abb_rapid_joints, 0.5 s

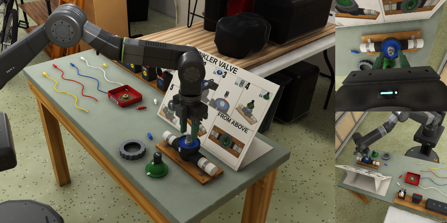R joints 26 68 31 0 81 -39, 688 -379 114, 1 0 -100, 23 -97 0, 39. Torso joints 430. Camera 245 -1141 770, 36 75 -55, 90 -44 0
MoveAbsJ [26.1,67.6,30.6,0.3,81.4,-39.3], vmax, fine, tool0;
g_MoveTo 39.2;
Set_torso [430.0];

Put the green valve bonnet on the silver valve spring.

MoveAbsJ [28.0,60.3,41.8,0.4,77.6,-41.2], vmax, fine, tool0;
g_MoveTo 44.7;
